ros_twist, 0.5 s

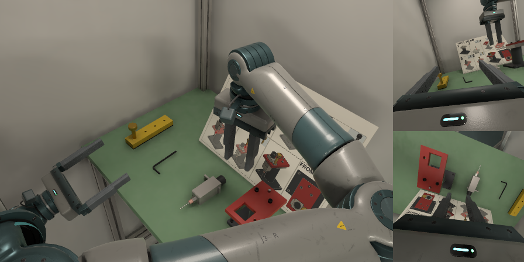R 570 -202 165, -1 0 -100, 5 100 0, 46. L 421 87 99, 93 -28 23, -27 -96 -10, 128. Base. Camera 58 -461 788, 58 44 -69, 60 -80 0

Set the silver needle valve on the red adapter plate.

right_twist: {linear: {x: 0.031, y: 0.068, z: -0.072}, angular: {x: 0.01, y: -0.01, z: 1.98}}
right_gripper: {position: 0.046}
left_twist: {linear: {x: 0.000, y: 0.001, z: 0.000}, angular: {x: 0.00, y: 0.00, z: 0.00}}
left_gripper: {position: 0.128}
cmd_vel: {linear: {x: 0.000, y: 0.000}, angular: {z: 0.000}}
